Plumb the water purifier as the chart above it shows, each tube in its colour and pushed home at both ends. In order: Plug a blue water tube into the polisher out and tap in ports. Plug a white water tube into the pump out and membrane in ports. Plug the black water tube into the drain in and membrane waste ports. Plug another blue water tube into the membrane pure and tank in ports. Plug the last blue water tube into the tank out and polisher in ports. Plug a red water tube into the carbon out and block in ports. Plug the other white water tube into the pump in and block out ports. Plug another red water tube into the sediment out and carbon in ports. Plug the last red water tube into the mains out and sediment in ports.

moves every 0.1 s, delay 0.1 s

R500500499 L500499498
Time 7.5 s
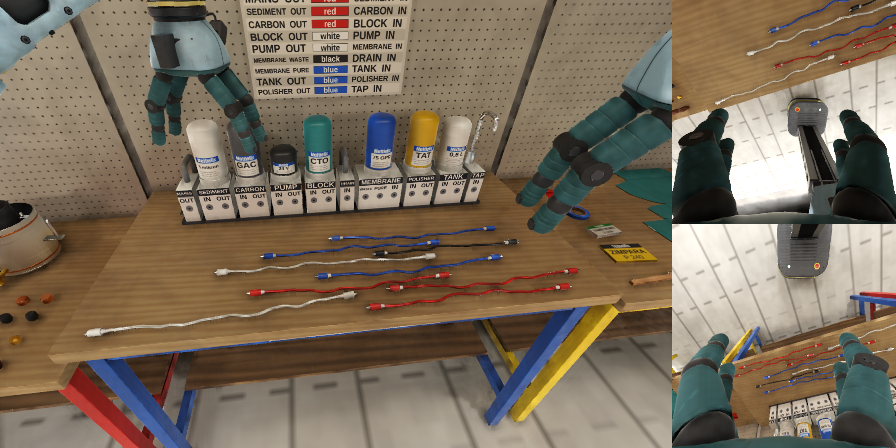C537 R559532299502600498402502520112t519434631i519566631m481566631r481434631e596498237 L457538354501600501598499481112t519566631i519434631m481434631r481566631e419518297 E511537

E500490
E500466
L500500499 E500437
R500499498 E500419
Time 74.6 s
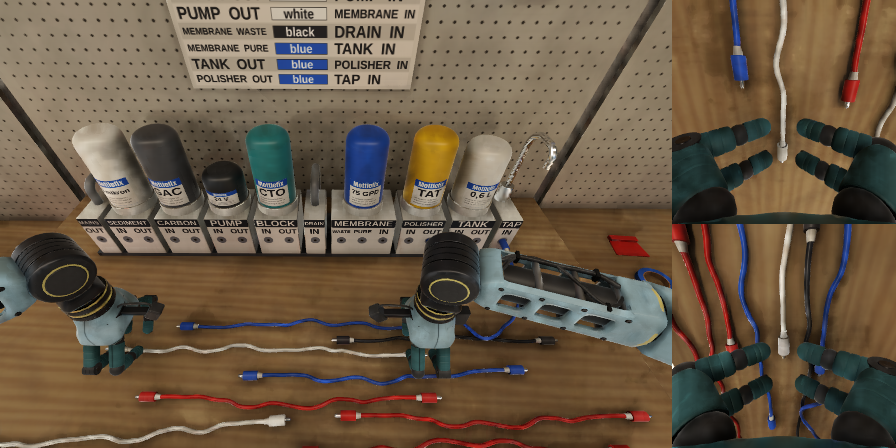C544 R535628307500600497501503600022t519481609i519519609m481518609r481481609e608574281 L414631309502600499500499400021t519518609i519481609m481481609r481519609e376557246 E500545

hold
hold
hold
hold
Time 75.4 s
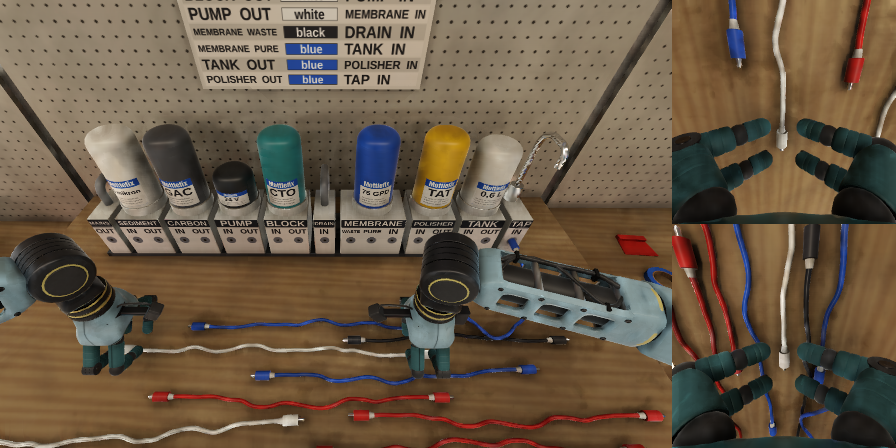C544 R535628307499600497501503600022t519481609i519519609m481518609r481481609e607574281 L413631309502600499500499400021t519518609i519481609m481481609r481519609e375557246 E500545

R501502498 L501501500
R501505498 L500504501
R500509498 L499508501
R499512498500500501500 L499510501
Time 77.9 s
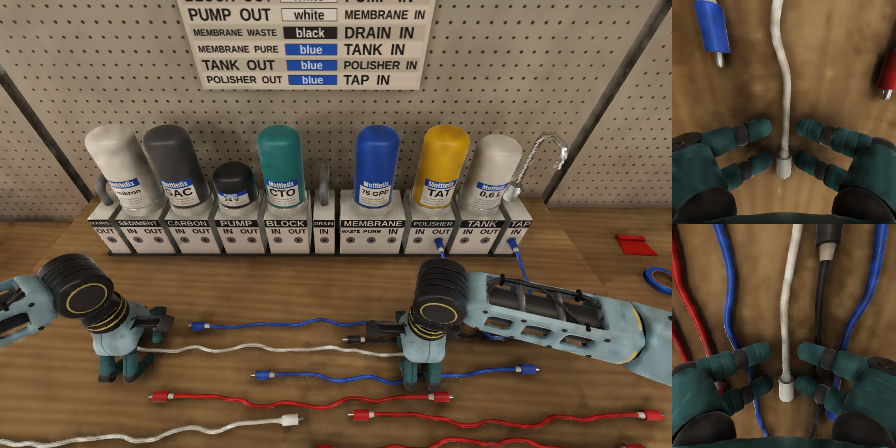C544 R534641307498600498501502600018t519484609i519518609m481516609r481483609e605579280 L413642310502600500500500400016t519516609i519483609m481483609r481516609e375561249 E500545

Rt500505500i500496500m500495500r500505500 Lt500496501i500504501m500504501r500496501
Rt500505501i500496501m500501501r500499501 Lt500496501i500504501m500499501r500501501
Ri500496500 Lt500496501i500505501
Rt500505500i500495500 Lt500495500i500505500
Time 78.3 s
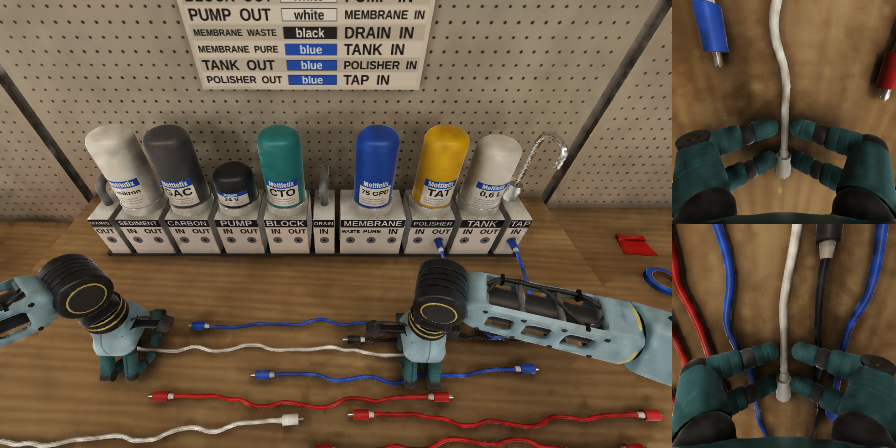C544 R534641307498600498501502600009t519489609i519514609m481513609r481486609e605579280 L413642310501600500500500400007t519511609i519488609m481486609r481514609e375561249 E500545

Rt500505500i500495500 Lt500495500i500505500
Rt500505500i500495500 Lt500495500i500505500
Rt500501500i500499500 Lt500499499i500502499m500502499r500499499
Rt500502498i500497498m500496498r500503498 Lt500498498i500505497m500505498r500495498
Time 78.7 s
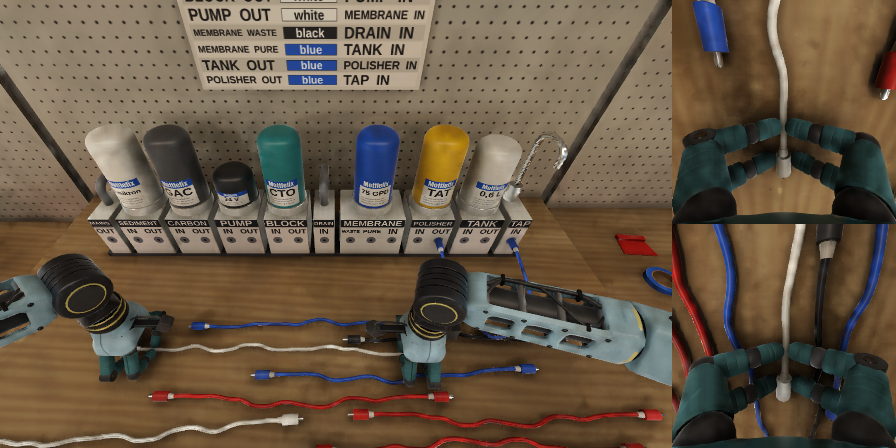C544 R534640307498600498501502600002t519493610i519511609m481515609r481485609e605579280 L413641310502600500500500400001t519508610i519490610m481485609r481515609e375561249 E500545

Rt500503497i500495496m500494497r500505497 Lt500497497m500506497r500494497
R501499499i500495497 L500499500i500505497r500495498
R501495499m500496498 L500495500m500504498
R501491499 L500491500
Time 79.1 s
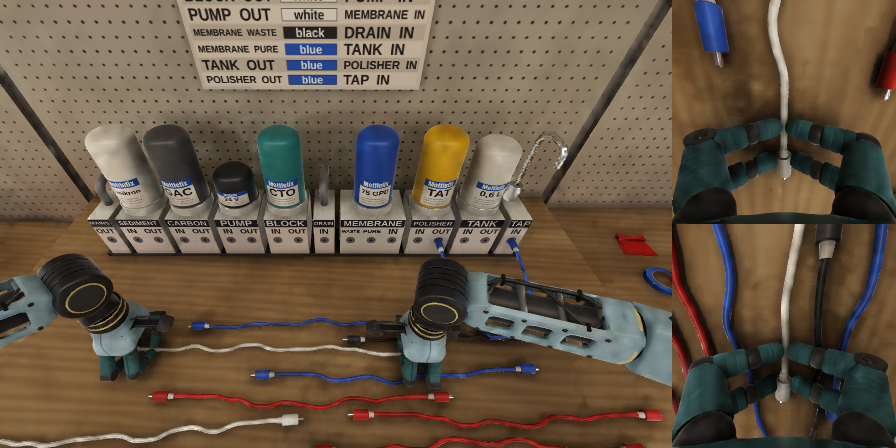C544 R534641307498600498501502600001t519493609i519510609m481513608r481486608e606579279 L413642310502600500500500400001t519508609i519491609m481487609r481513608e375561249 E500545

R501489499 L500488499
R501488498 L501487498
R501488498 L500486497
R500490499 L500489498
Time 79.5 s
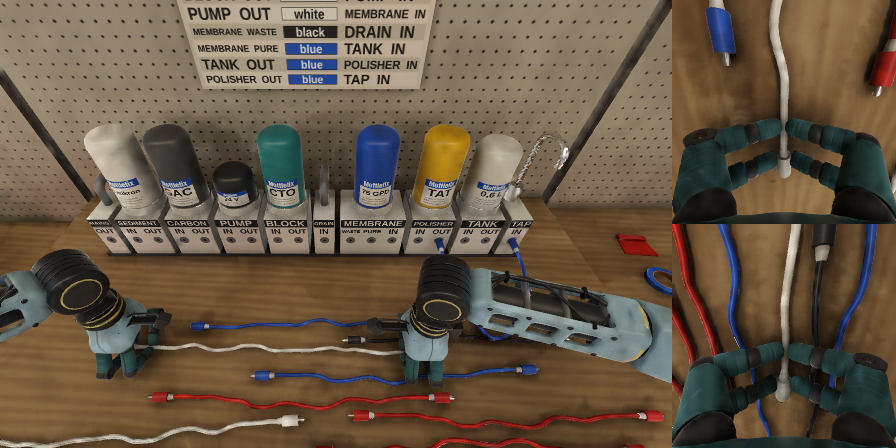C544 R534638307498600498501502600001t519493609i519510609m481513608r481486608e606578279 L413639310502600500500500400001t519508609i519491609m481486609r481513609e375560247 E500545

hold
hold
hold
R501499499500499500500 L501498499500501500500
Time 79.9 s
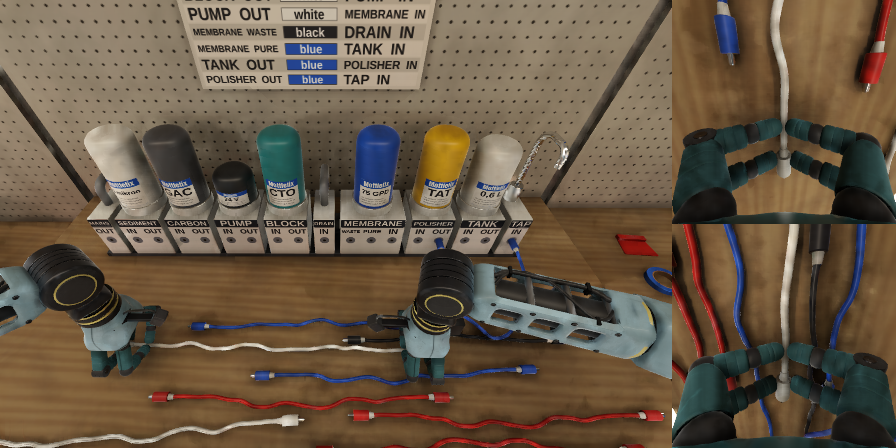C544 R534635307498600498501502600001t519493609i519510609m481513608r481486608e606577279 L413636309502600500500500400001t519508609i519491609m481486609r481513609e375559247 E500545

R501493499500497500500 L502493500500503500500
R500484501500495500500 L505485501500505500500
R498473504500491500500 L510475502500508500500
R497466507500488500500 L514467504500511500500
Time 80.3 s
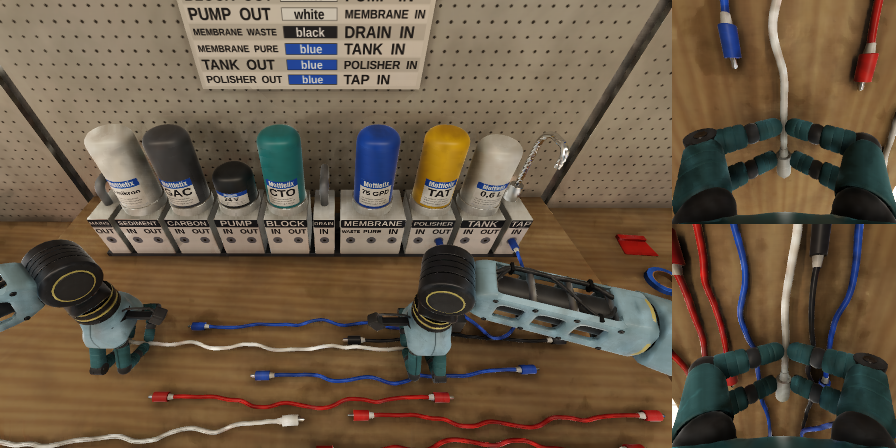C544 R534633307499600498498502600001t519493609i519510609m481513608r481486608e606577280 L413634310502600499497499400001t519508609i519491609m481486609r481513609e375559247 E500545

R497464509500485500500 L516465505500514501500
R498467510499484500500 L516467507499515501500
R498473510499483500500 L516472508499516501500
R498479511500482500500e495488510 L518477510500517500500
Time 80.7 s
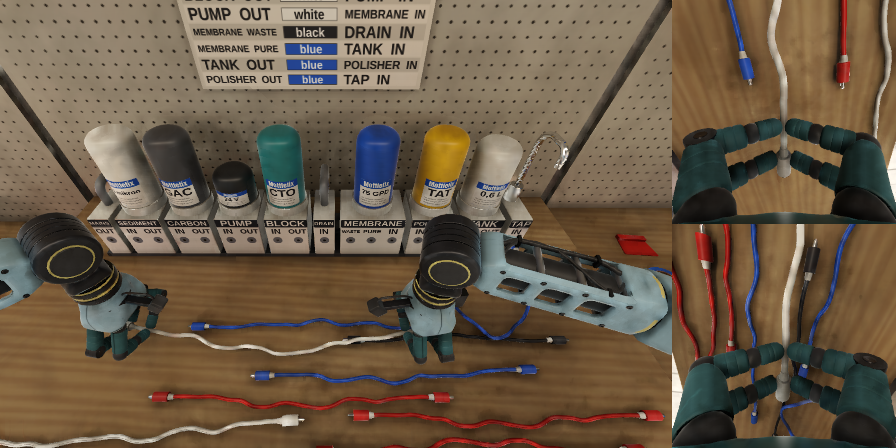C544 R533622310499600498482502598001t519493609i519510609m481513608r481486608e605573283 L418623312501600499482499402001t519508609i519491609m481487609r481513609e375559249 E500545

R497483512500482500500 L519482511500517500500
R497486513500482500500 L520486512500517500500
R498487514500481500500 L521487513500518500500
R498488516501481500500 L522489514500518500500
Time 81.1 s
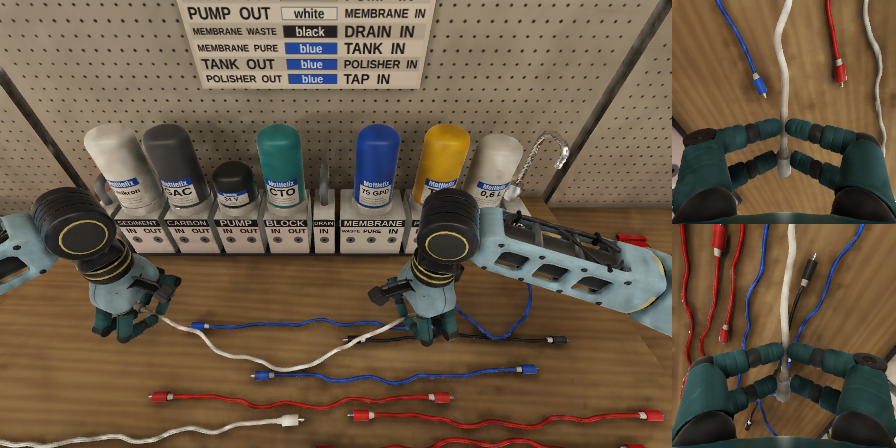C544 R533616314499600497463503593001t519493609i519510609m481513608r481486608e604569286 L424617316500600499464499407001t519508609i519491609m481487609r481513609e377561255 E500545

R498489517501480499500 L524490515500519500500
R498490518501480499500 L524492515501519501500e514506527
R499491518501480499500 L524494516501519501500e515505527
R499492518501480500500 L524495516501519501500
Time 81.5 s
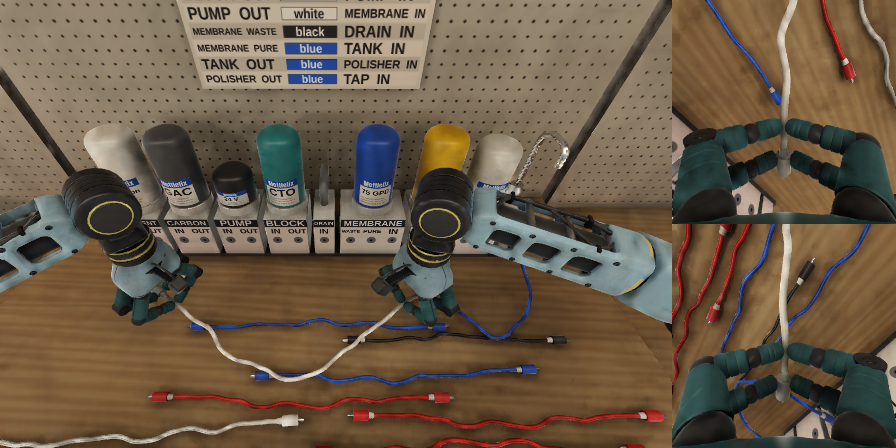C544 R532613319501600497443503582001t519493609i519510609m481513608r481486608e601568288 L431614321500600499445499416001t519508609i519491609m481487609r481513609e381564263 E500545

R499494518501480500500 L524496516501519500500
R498496517501480500500 L524496517501519500500
R499497517501480500500 L522497517501519500500
R499498516501480500500 L521498517501519500500
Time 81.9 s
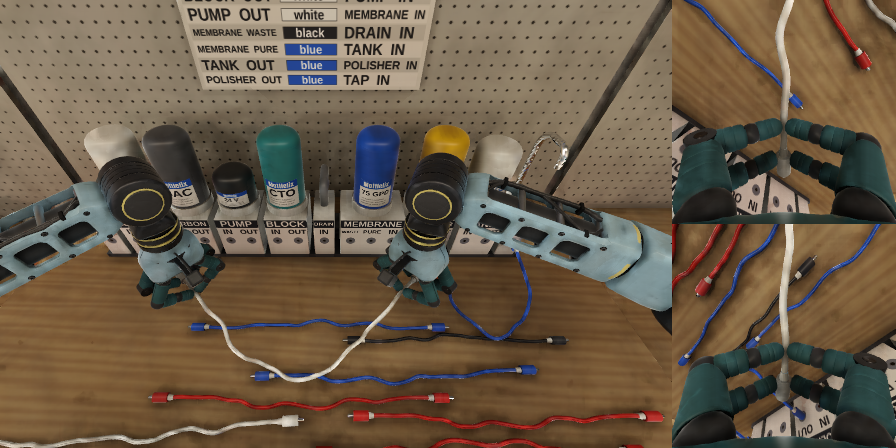C544 R532611325502600498426502568001t519493609i519510609m481513608r481486608e598566290 L438613327499600499429499430001t519508609i519491609m481487609r481513609e386566271 E500545

R500500516501480500500 L519500516501519500500
R501502515501480500500 L518502516501520500500
R502505515501479500500 L518504515501520500500
R501507515501479500500 L519506515501520500500
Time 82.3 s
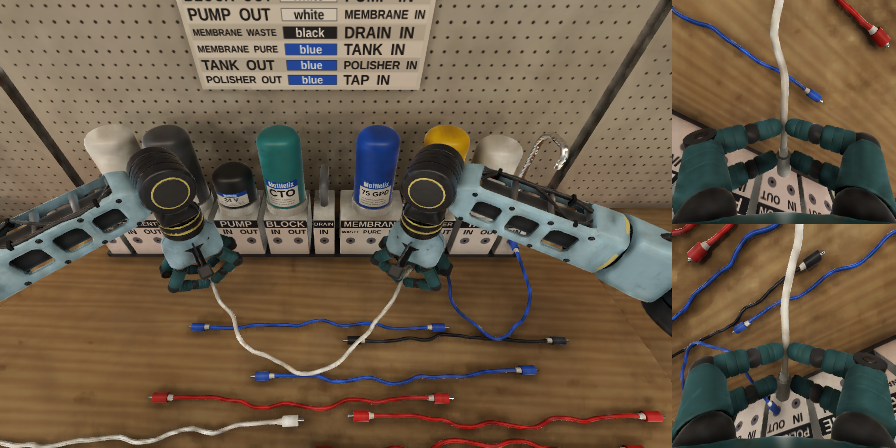C545 R532612331502600499413502549001t519493609i519510609m481513608r481486608e596565292 L444614332499600500415499447001t519508609i519491609m481487609r481513609e391567277 E500545

R501509515501479500500 L518508515501520500500
R501510516501480500500 L516509516501519500500
R501511517501480500500 L514510517501519500500
R501512519501481500500 L512511517501519500500
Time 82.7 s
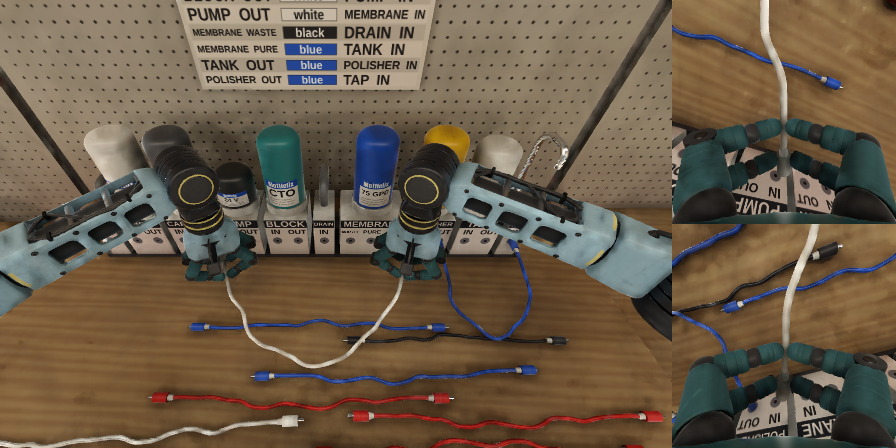C545 R533615337502600500404502528001t519493609i519510609m481513608r481486608e594566293 L449616338499600500406499467001t519508609i519491609m481487609r481513609e396569282 E500545

R501514519501482500500 L511512518500518500500
R500516520501483500500 L509514520500517500500
R499519520501485500500 L507518522501516500500
R499522521501486500500 L505522522501515500500
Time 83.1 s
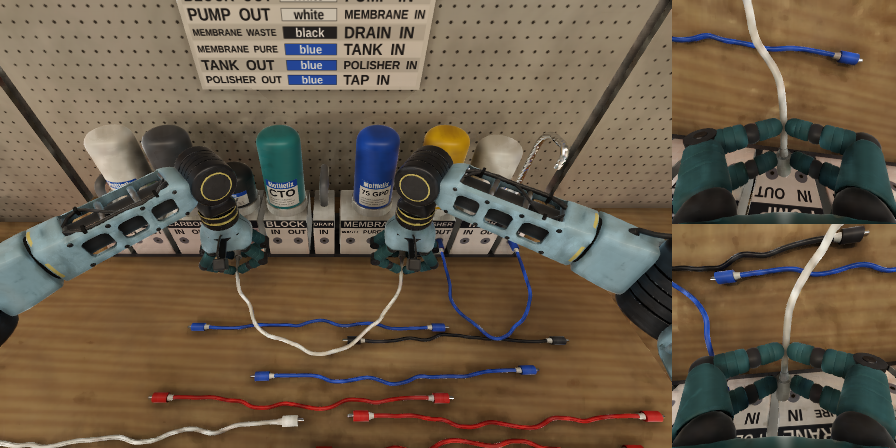C545 R533620344502600501400502506001t519493609i519510609m481513608r481486608e590567295 L453622345499600500401499488001t519508609i519491609m481487609r481513609e403570287 E500545

R499522518501489500500 L503522519501512500500
R499519515501492500500 L502520514501509500500
R499513509501495500500 L501513509501506500500
hold
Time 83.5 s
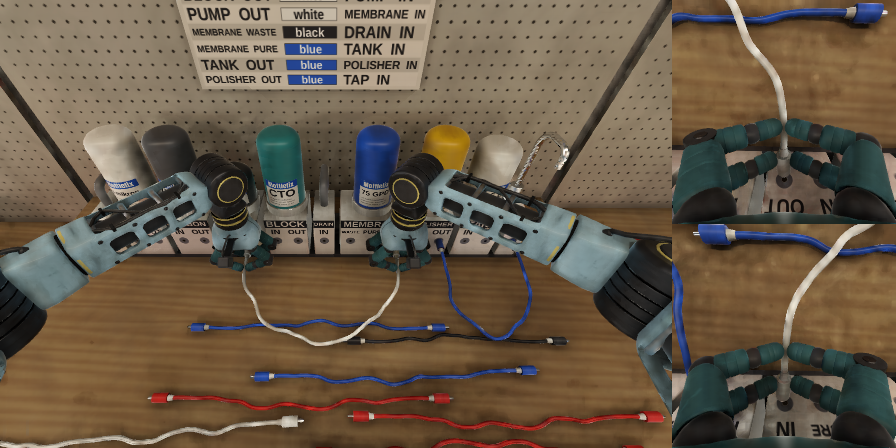C545 R533627350502600501400502496001t519493609i519510609m481513608r481486608e586569296 L454628351499600500400499500001t519508609i519491609m481487609r481513609e407572289 E500545

hold
hold
R500499499500500500500
hold
hold
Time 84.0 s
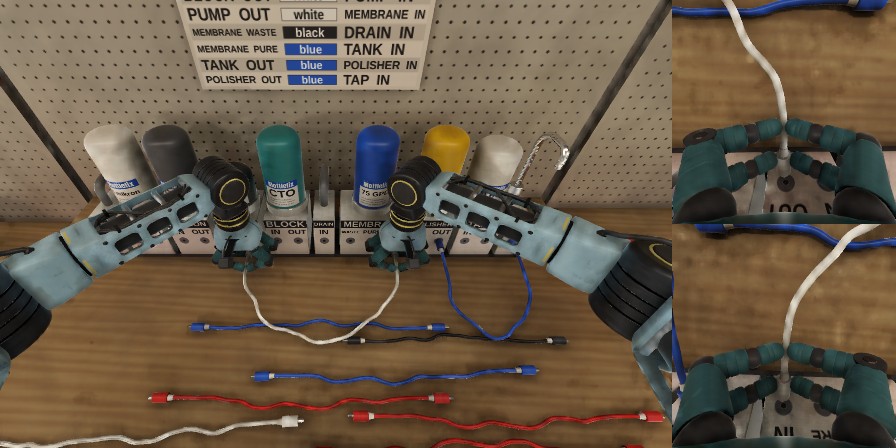C545 R532627350502600501400502495001t519493609i519510609m481513608r481486608e586569296 L454629352499600501400499501001t519508609i519491609m481487609r481513609e407572289 E500545

hold
hold
hold
L500499498
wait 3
R500500500 L499500500
R500501501 L499500501
R499501503 L499500503
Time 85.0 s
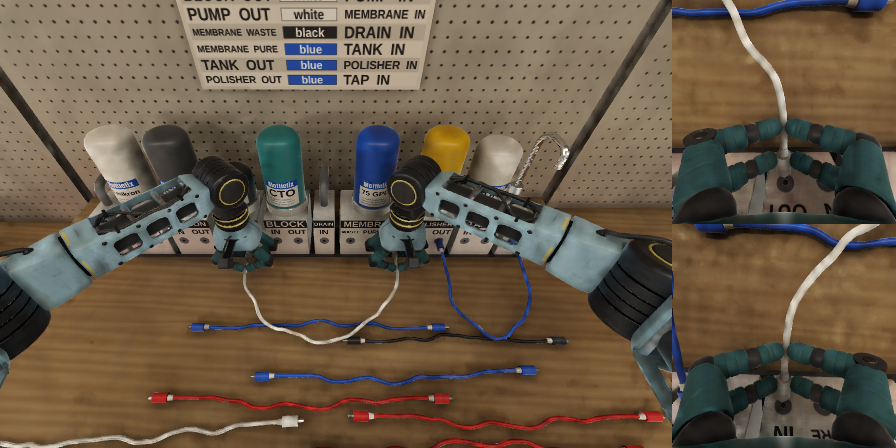C545 R532627351502600501400502495001t519493609i519510609m481513608r481486608e586569296 L454629351499600501400499501001t519508609i519491609m481487609r481513609e407572289 E500545

R499501504 L499500504
R499500504 L499499504
R500500504 L500499504
R500499503 L500499503
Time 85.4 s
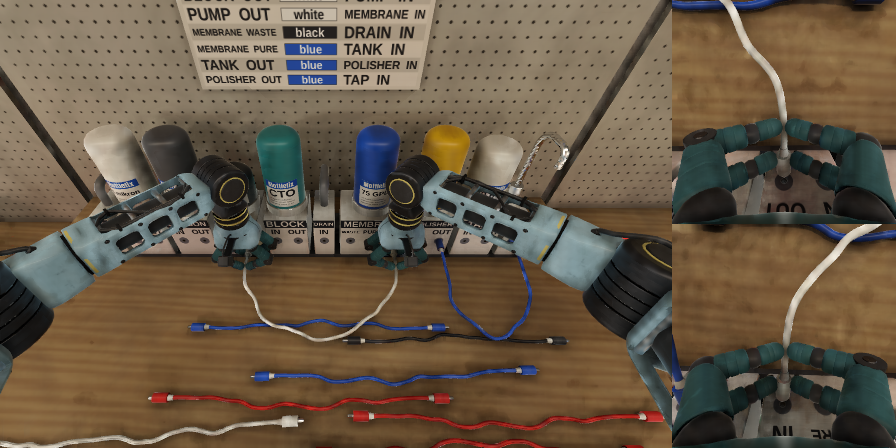C545 R532628352502600501400502495001t519493609i519510609m481513608r481486608e584569297 L453629353499600501400499501001t519508609i519491609m481487609r481513609e408572290 E500545

R500499502 L500500503
R500499501
hold
hold
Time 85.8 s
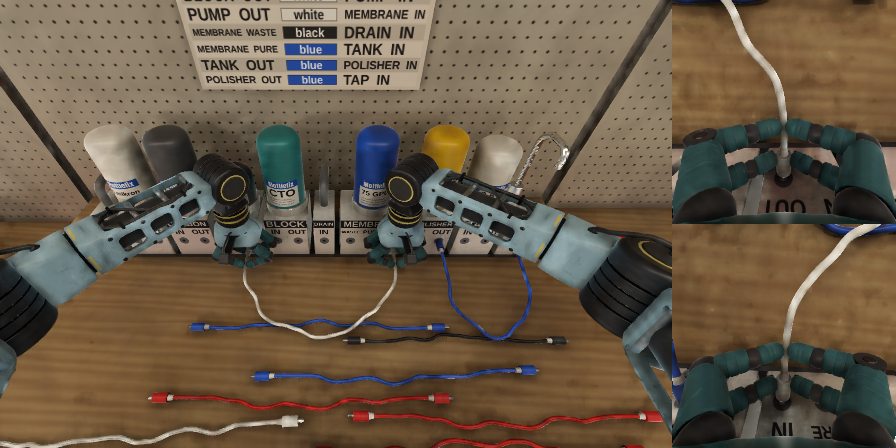C544 R532628353502600501400502495001t519493609i519510609m481513608r481486608e584569297 L453629354499600501400499501001t519508609i519491609m481487609r481513609e408572290 E500545

hold
hold
R500499501i500495497m500496498r500505498 L500499500i500506496m500504497r500496497
R501498501t500505497i500494496m500494497r500506497 L500498501t500495497i500507496m500506497r500494497
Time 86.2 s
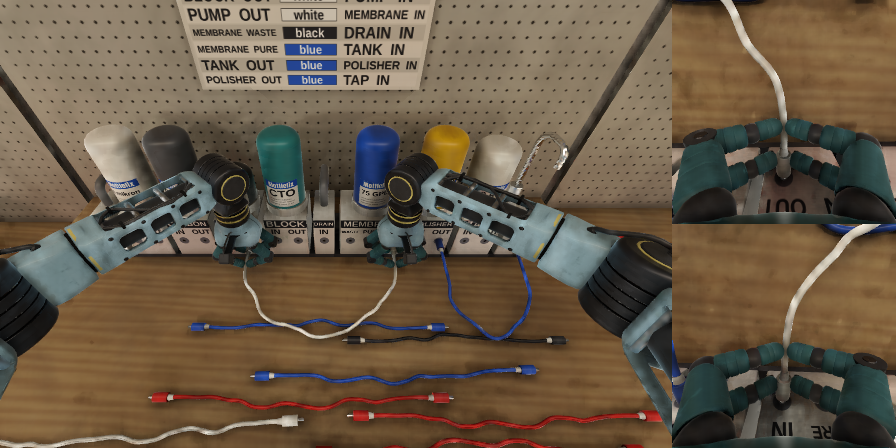C544 R532628353502600501400502495001t519493609i519510609m481513608r481487608e583569297 L453629354499600501400499501001t519508609i519491609m481487608r481513608e408572291 E500545

R501498502 L500498502
R501499503i500493496 L500498503m500506497r500494497
R501500504 L500499504i500507495
R501500505 L500499505
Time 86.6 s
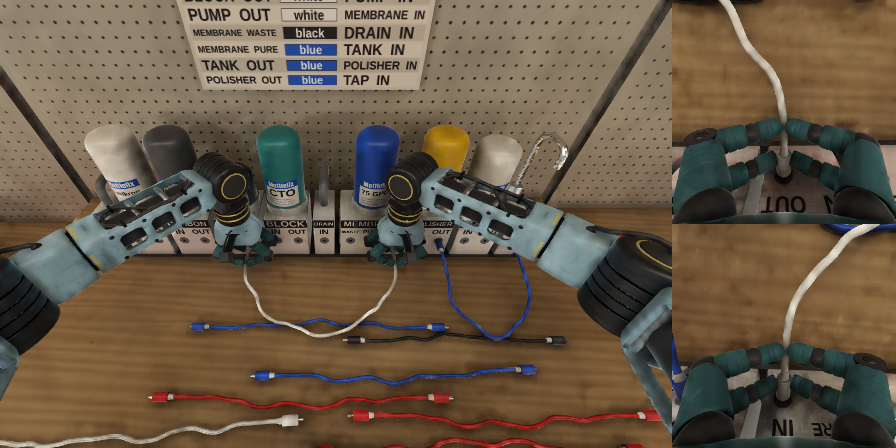C544 R532628354502600501400502495001t519493609i519510609m481513609r481487608e583569298 L453629355499600501400499501001t519508609i519491609m481487608r481512608e409572291 E500545

R501500505 L500500506
R500500506 L500500506
R500500507 L500500507
R501500508 L500500507t500496497i500506496m500504497r500495497
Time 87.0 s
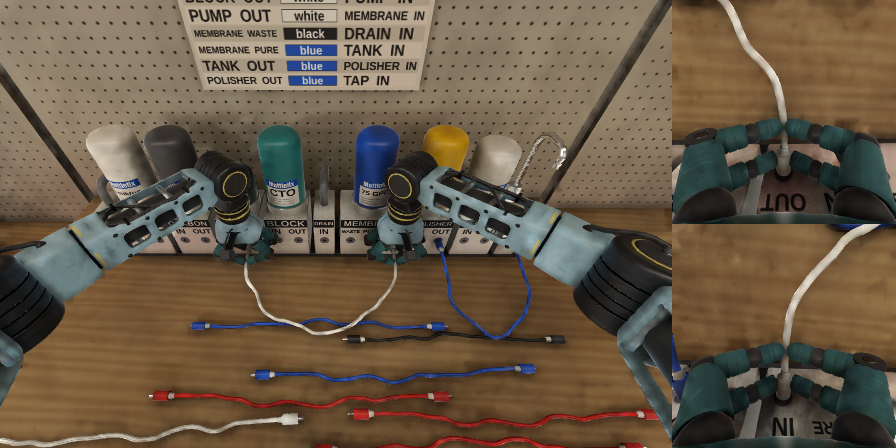C544 R532628356502600501400502495001t519493609i519510609m481513609r481487608e582569299 L453629357499600501400499501001t519508609i519491609m481487608r481512608e410572293 E500545

R501500509r500506497 L500500508t500497498i500505497m500503498r500497498
R500500509 L500501508
L500501507
hold
